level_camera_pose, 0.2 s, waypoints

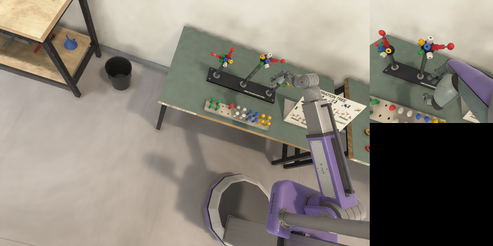R 699 908 619, -36 93 -2, 36 16 92, 34, tips 15 23 121, 23 73 124, 6 72 123, -8 31 78, -18 33 70. Base. Camera 1960, 19 92 34, 98 -20 0
R675727405464593498536516592034t500500500i500500500m500500500r500500500l500500500 B500500500

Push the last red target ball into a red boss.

R666737403477597492534516593035r500499499
